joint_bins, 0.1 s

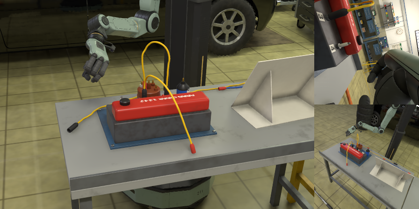R joints -15 8 99 35 -55 -80, 645 259 173, 63 9 -77, 15 96 23, 18, tips 22 30 129, 23 82 130, 8 52 90, -13 49 79. Torso joints 730. Base. Camera 1418 1545 843, -58 -67 -46, -76 65 2

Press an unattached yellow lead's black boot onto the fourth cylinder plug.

133 134 118 142 121 99 40 128 128 128 128 128 128 128 128 128 128 128 128 128 128 128 128
